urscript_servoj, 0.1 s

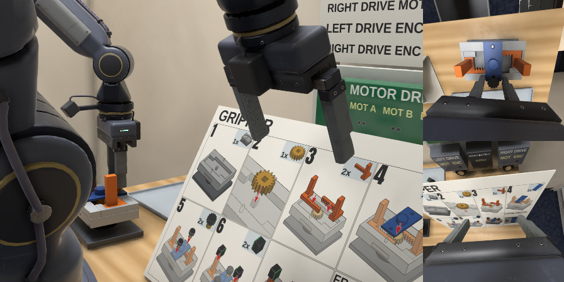R joints -4 -14 3 130 -30 44 22, 352 -240 272, 42 0 -91, -1 -100 0, 110. L joints 27 27 28 121 -48 46 -155, 375 236 101, -1 0 -100, 19 98 0, 39. Torso joints 532. Base. Camera -29 -571 379, 61 76 -22, 79 -62 1
servoj([-0.0740, -0.2504, 0.0596, 2.2677, -0.5241, 0.7762, 0.3765]) # right
rq_move(0) # right
servoj([0.4625, 0.4680, 0.4847, 2.1152, -0.8358, 0.8003, -2.7004]) # left
rq_move(166) # left
set_torso([0.532])
set_base([0.000, 0.000, 0.0000])

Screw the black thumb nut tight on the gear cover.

servoj([0.4207, 0.4592, 0.4333, 2.1109, -0.8041, 0.7853, -2.4586]) # left
set_base([0.000, 0.000, -0.0002])
